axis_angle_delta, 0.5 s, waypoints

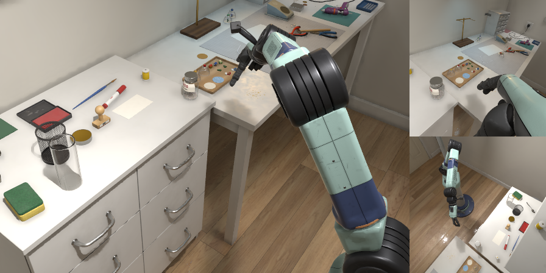R 650 144 1019, 25 37 -89, 91 -42 8, 96, tips 15 -12 123, 23 106 124, 6 106 125, -10 40 66, -21 39 60. Camera -394 440 1662, 75 -15 -64, -16 -99 5

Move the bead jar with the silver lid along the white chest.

position: 15.8 7.5 -12.8; rotation: 0.70 -0.31 -0.65 29.3; thumb: 0.0 0.0 0.0; index: -0.1 0.0 0.0; middle: 0.0 0.0 0.0; ring: 0.0 0.0 0.0; little: 0.1 -0.1 0.0
